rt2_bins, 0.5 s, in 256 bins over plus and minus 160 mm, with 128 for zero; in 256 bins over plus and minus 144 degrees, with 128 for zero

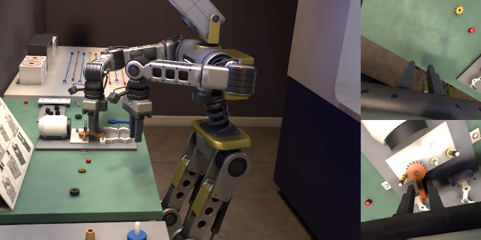R 471 40 951, 0 0 -100, -47 -88 0, 26. L 400 320 1032, 0 0 -100, 14 -99 0, 26. Base. Camera 776 1571 1547, -36 -87 -33, -93 36 7

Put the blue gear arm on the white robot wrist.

0 90 79 143 128 128 131 195 128 128 128 128 128 128 195 128 128 128
